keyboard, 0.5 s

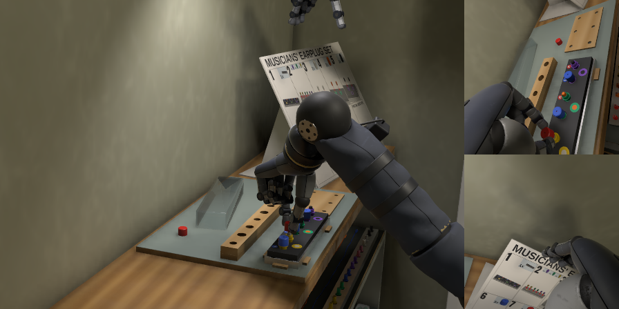R 174 102 1406, 0 100 0, -74 0 68, 96, tips 15 -12 123, 21 106 124, 4 106 125, -13 107 122, -28 104 102. L 100 381 1001, -2 100 5, 36 5 -93, 3, tips 15 -34 124, 16 -60 125, 7 -45 63, -10 -43 56, -22 -42 51. Camera 446, 1 27 96, 100 -3 0

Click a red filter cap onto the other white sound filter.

L> d1 f5 s1 x3
